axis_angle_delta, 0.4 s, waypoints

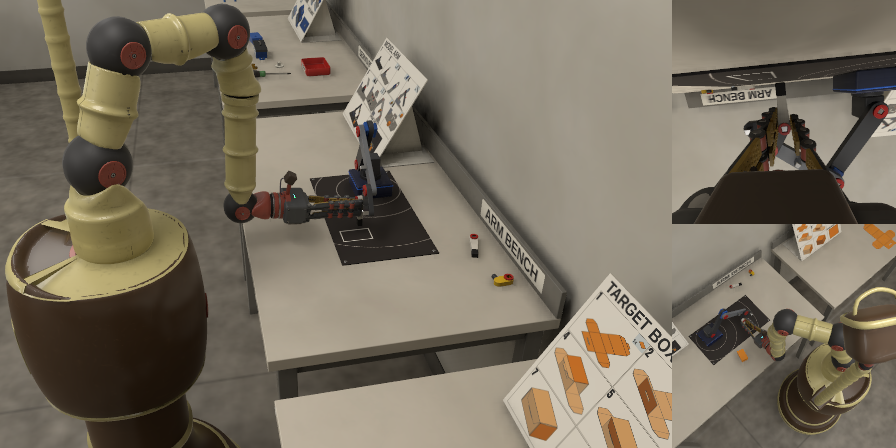R 579 171 75, 99 2 -12, -1 100 5, 19. Base. Camera 249 -1201 901, 17 83 -53, 98 -21 0

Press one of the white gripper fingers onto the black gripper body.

position: -0.3 0.0 0.0; rotation: -0.18 0.89 -0.42 0.3; gripper: 0.1
base: 0.1 -0.1 0.0
